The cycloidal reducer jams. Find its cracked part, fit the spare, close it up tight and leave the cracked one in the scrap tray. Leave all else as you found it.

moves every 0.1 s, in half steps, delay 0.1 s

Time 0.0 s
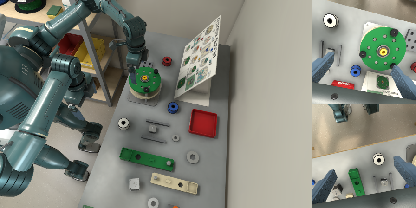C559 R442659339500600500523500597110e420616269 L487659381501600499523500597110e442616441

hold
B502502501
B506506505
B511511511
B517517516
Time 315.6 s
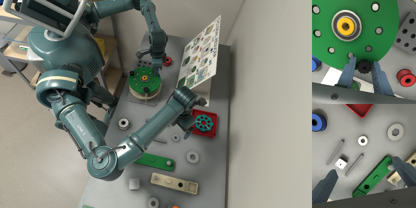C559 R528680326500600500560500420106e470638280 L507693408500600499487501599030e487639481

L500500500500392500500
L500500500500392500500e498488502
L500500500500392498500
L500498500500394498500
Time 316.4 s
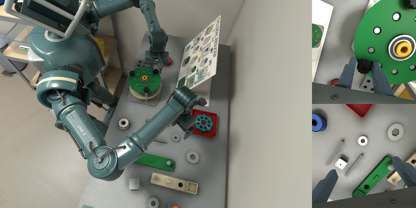C559 R528679326500600500560500420106e471639280 L507693408500600499400500503030e486635481

hold
L500500500500502500489
hold
hold
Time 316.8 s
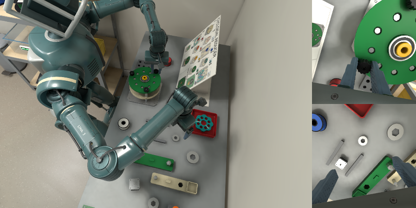C559 R528679326500600500560500420106e471639280 L507693408500600499400500503024e486635481

hold
L500500500500508500500
L500500500500546500494e500498502
L500500500500586500500
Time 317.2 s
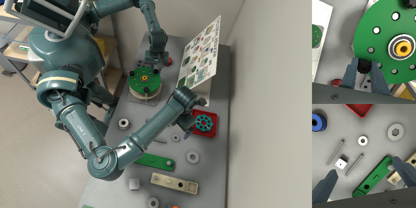C559 R528679326500600500560500420106e471639280 L507693408500600499401500510023e486635481

L500500500500604500500
L500500500500608500500
L500500500500608500500e500504502
L500500500500608502500
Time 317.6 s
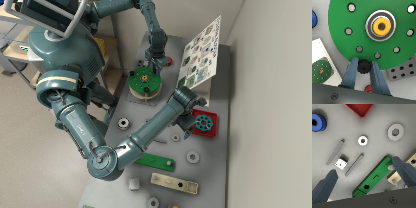C559 R528680326500600500560500420106e470639280 L507693409501600499437501578023e486637482

L500500500500608502500
L500500498500608500500
L500500498500608500500e500502500
L500500498500608500500
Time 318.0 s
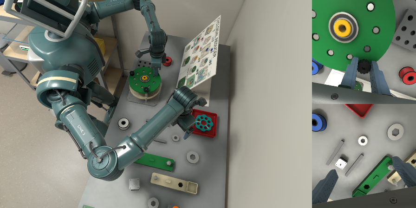C559 R528679326500600500560500420106e470639280 L507693409500600499515501599023e487639482

L500500498500608500500
L500500498500608500500
L500500498500608500500e503506496
L500500498500608500500
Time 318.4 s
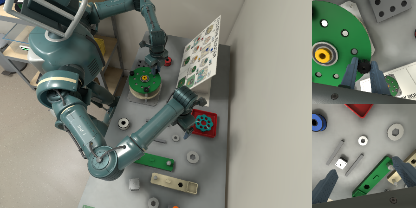C559 R528679326500600500560500420106e471639280 L507693409500600499583500556023e487640482

L500500498500608500500
L500500498500608500500e500504498
L500500498500608500500
L498500498500608500500
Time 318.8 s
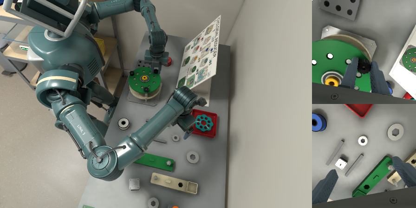C559 R528680326500600500560500420106e470638280 L507693409500600499597499477023e487641482

L498500498500608500500
L498500498500610500500e500498498
L498500498500610500500
L498500498502608500500
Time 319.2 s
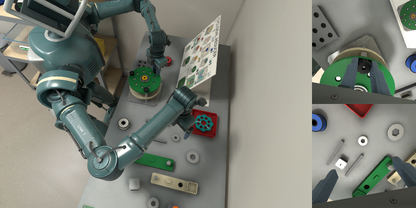C559 R528680326500600500560500420106e471639280 L507693409501600499549499413023e487642482

L498500498502608500500
L498500498500608500500
L498500498500608500500e500500500
L498500500500608500500
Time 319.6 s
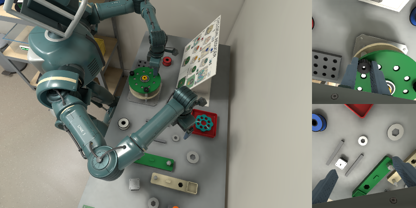C559 R528679326500600500560500420106e471639280 L507693409501600499469499405023e487644482

L498500500500608500500
L498500500502602500510
L498500500502562500507
L498500500500522500500
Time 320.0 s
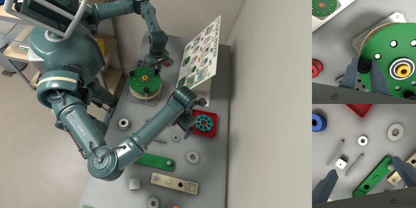C559 R528679326500600500560500420106e471639280 L507693408500600499412500453028e487645481

hold
hold
hold
L502500500500452500500e500494498
L502500500500406500500
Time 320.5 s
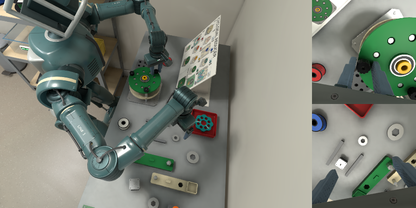C559 R528679326500600500560500420106e471639280 L507693408500600499410500457030e487645482

L500500500500392500500e500494498
L500502500500394500500
L500500500500392500500
L500500500500392500500e500494498
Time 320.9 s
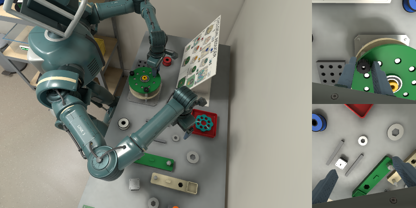C559 R528679326500600500560500420106e471639280 L507693408500600499465499406030e487644481

L500500500500392500500
L500500500500392500500
L500500500500392500500e500494498
L500500500500392500500
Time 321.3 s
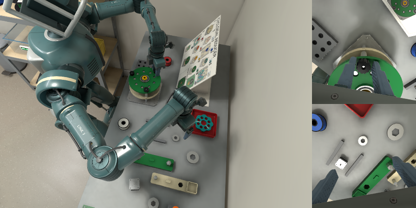C559 R528679326500600500560500420106e470638280 L507693408500600499545499411030e487643482

L500500500500392500500e498490502
L500500500500392500500
L500498500500392500500
L500498500500392500500
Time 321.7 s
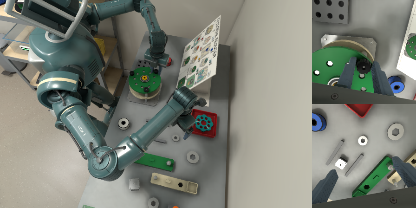C559 R528680326500600500560500420106e471640280 L507693409500600499596499473030e487642482

L500502500500392500500
L500502500500392500500e500490500
L500500500500392500500
L500500500500392500500
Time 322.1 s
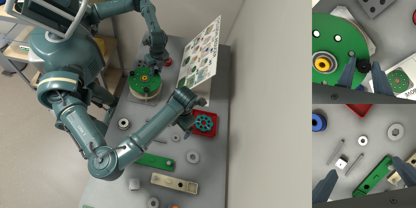C559 R528679326500600500560500420106e471639280 L507693408500600499585500553030e487641482

L500502500500392500500
L500500500500392500500e498488500
L498498500500392500500
L500498500498392500500
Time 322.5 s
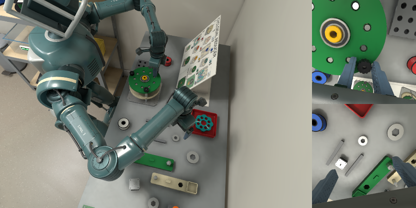C559 R528680326500600500560500420106e471639280 L507693408500600499518500598030e487639481

L500500500498392500500
L500502500500392500500
L500500500500392500500e501488496
L500500500500392500500
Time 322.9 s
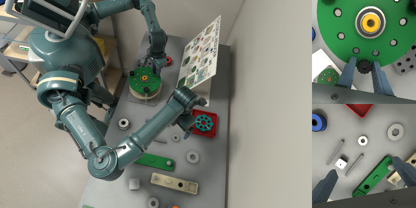C559 R528679326500600500560500420106e471639280 L507693408500600499440501580030e486638482

L500500500500392500500
L500500500500400500500e498490498
L500498500500438500500
L500500500500478500500
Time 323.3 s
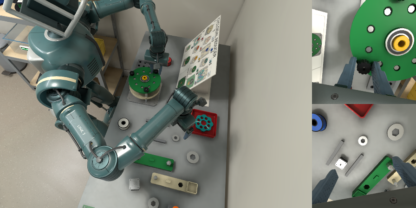C559 R528680326500600500560500420106e470639280 L507693408500600499401500512030e486635481

L500500500
hold
L500500500500502500484
hold
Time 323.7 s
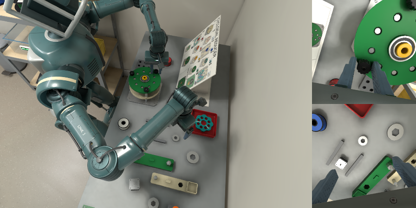C559 R528679326500600500560500420106e470639280 L507693408500600499400500502030e486635481

hold
hold
L500500500500508500500
L500500500500546500500
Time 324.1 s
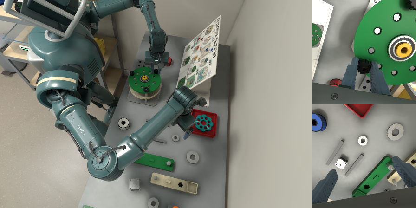C559 R528679326500600500560500420106e471639280 L507693408500600499400500503023e486635481

L500500500500586500500
L500500500500604500500e500504500
L500500500500608500500
L500500500500608500500
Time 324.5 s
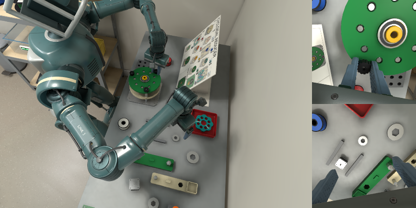C559 R528680326500600500560500420106e471639280 L507693408500600499416501555023e486636481

L502500500500608500500
L502500500500608500500e503506496
L502500498500608500500
L502500498500608500500
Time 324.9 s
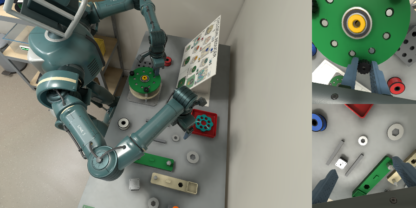C559 R528679326500600500560500420106e471639280 L507693409500600499484501599023e487639482

L502500498500608500500e500504498
L502500498500608500500
L502500498500608500500
L500500498500608500500
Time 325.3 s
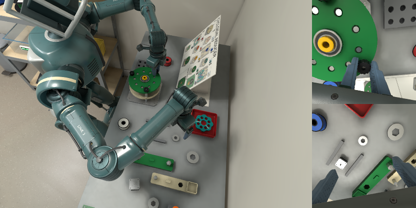C559 R528680326500600500560500420106e470639280 L507693409500600499562501579023e487640482

L501500496500608500500e500500500
L501500496500608500500
L501500496500608500500
L501500496500610500500
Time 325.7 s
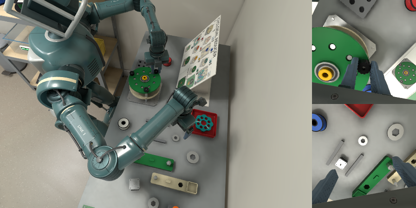C559 R528679326500600500560500420106e471639280 L507693409500600499600500508023e487641482

L501500496500610500500e500500500
L499500496500608500500
L498500498500608500500
L498500498500608500500
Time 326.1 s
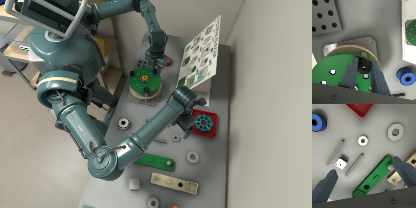C559 R528679326500600500560500420106e471639280 L507693409501600499573499432023e487642482

L498500498500608500500e500500498
L498500498502610500500
L498500498502610500500
L498500498500610500500
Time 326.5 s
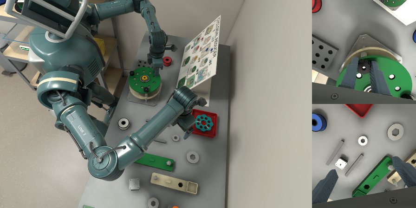C559 R528680326500600500560500420106e471639280 L508693409500600499500499400023e487643482

L498500498500612500500e500500502
L500500498500612500500
L500500498500604500500
L498500500500566502500
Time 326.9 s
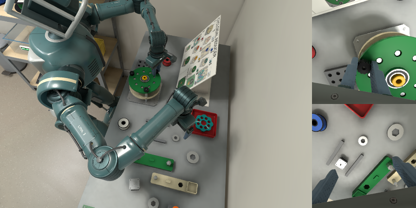C559 R528679326500600500560500420106e471639280 L507693408501600499427500432024e487644481

L498500500500526500500
L500500500500506500500
hold
L500500500500500500513
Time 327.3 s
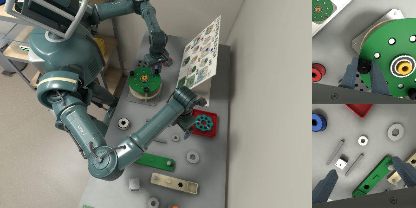C559 R528679326500600500560500420106e471639280 L507693408500600499410500456023e487645481

hold
hold
hold
hold
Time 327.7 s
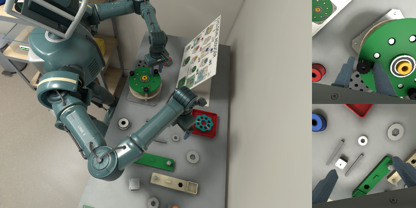C559 R528679326500600500560500420106e471639280 L507693408500600499410500456036e487645481

hold
L500478500500498500540
L499456504500494500540
L491448523500484500540
L487450546500474500540e481472541
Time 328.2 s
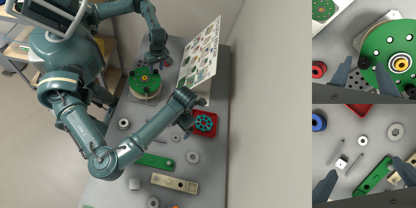C559 R528679326500600500560500420106e471639280 L507689409500600499411500454050e487643482

L481454564500470500540e472472558
L477460575500468502540e465478564
L478464577500466502533
L478462579502468500500
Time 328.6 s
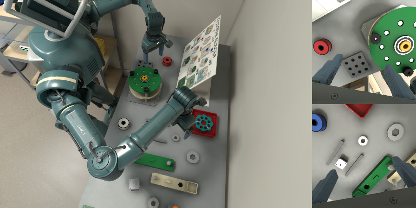C559 R528679326500600500560500420106e470639280 L503678422500600499423500436086e481637493

L476462579502468500500
L477466573500470502500
L487480544500482502500
hold
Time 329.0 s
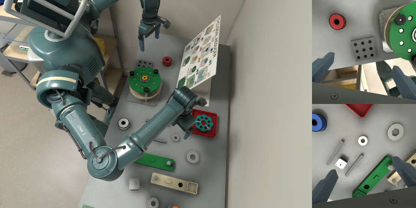C559 R528679326500600500560500420106e470639280 L498670439500600499441499419110e471635507

hold
hold
hold
hold
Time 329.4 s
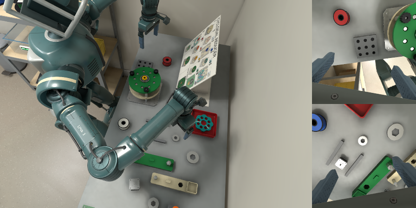C559 R528679326500600500560500420106e470639280 L498670441500600499443499418110e470635508

L500500500
hold
hold
hold
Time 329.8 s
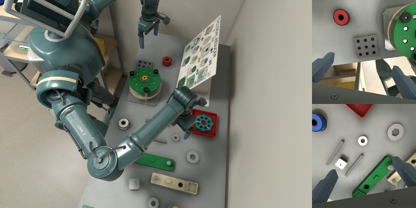C559 R528679326500600500560500420106e470639280 L498670441500600499443499418110e470635508

hold
hold
hold
hold
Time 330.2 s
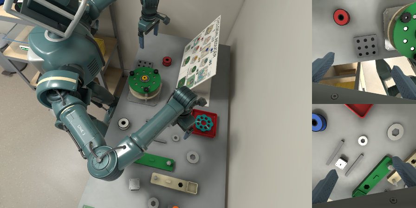C559 R528679326500600500560500420106e471639280 L498670441500600499443499418110e470635508

done
